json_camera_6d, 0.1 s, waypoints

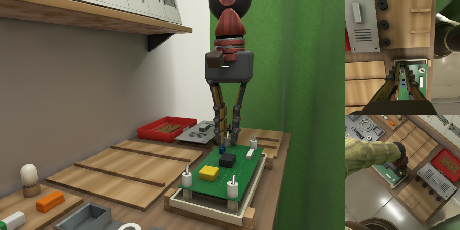R 123 43 548, 4 97 22, 88 8 -47, 12. Camera 1056, -3 -97 -22
{"arm": {"position": [0.123, 0.043, 0.548], "rotation": [0.472, -0.213, 0.855, 0.881, 0.075, -0.468], "gripper": 0.012}}

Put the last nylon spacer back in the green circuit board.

{"arm": {"position": [0.124, 0.045, 0.548], "rotation": [0.469, -0.214, 0.857, 0.882, 0.071, -0.466], "gripper": 0.007}}
